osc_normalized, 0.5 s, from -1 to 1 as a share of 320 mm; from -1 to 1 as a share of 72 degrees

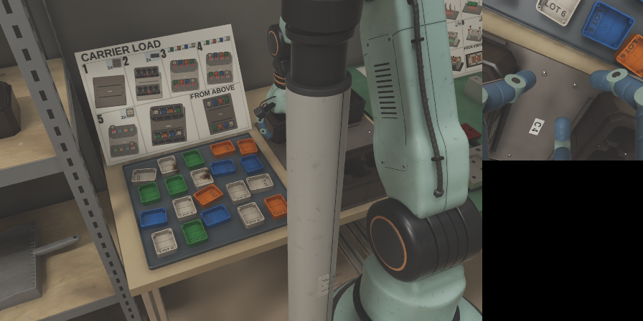R 426 -10 111, 0 -1 -100, 99 -11 0, 59, tips 0 -37 147, 32 19 147, -32 18 146. Base. Camera -282 371 744, 70 -26 -67, -37 -93 -2

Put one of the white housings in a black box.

[-0.156, 0.234, -0.153, 0.008, 0.092, 0.000, 0.17, 0.000, 0.000, 0.000, 0.000, 0.000, 0.000, 0.000, 0.000, 0.000, 0.000, 0.000, 0.000]
